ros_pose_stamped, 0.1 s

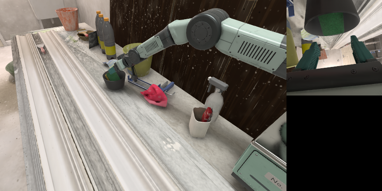R 793 174 838, 76 19 -63, -25 97 0, 72. Camera 58 496 1288, 64 -44 -63, -57 -82 0
pose: {position: {x: 0.7927, y: 0.1739, z: 0.8382}, orientation: {x: -0.111, y: 0.895, z: 0.054, w: 0.430}}
gripper: {position: 0.0720}

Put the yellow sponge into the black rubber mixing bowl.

pose: {position: {x: 0.7755, y: 0.1690, z: 0.8595}, orientation: {x: -0.114, y: 0.910, z: 0.049, w: 0.395}}
gripper: {position: 0.0770}
